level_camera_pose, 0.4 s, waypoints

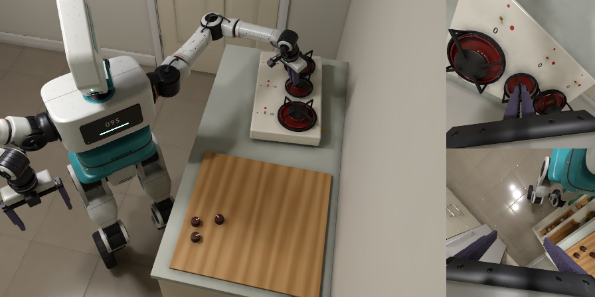R -515 1169 636, 0 100 0, 87 0 50, 128. L 298 1311 1337, 23 96 17, -60 0 80, 6. Base. Camera 1452, 0 80 60, 100 0 0
R371792409500600500587500550128 L575828584523596517440500580006 B500500500

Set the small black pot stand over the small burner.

L575830585523596518440500580000
